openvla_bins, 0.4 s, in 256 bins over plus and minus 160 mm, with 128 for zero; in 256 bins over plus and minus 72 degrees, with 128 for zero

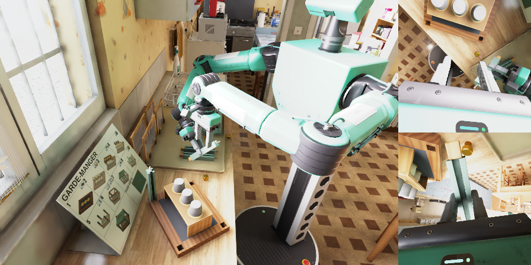R 11 84 1117, 46 88 -15, 60 -18 78, 25. L 16 27 880, -4 83 56, -60 -47 65, 50. Base. Camera 837, 4 -83 -56

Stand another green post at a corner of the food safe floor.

132 161 52 106 159 97 1 138 129 130 128 127 127 115 128 128 128
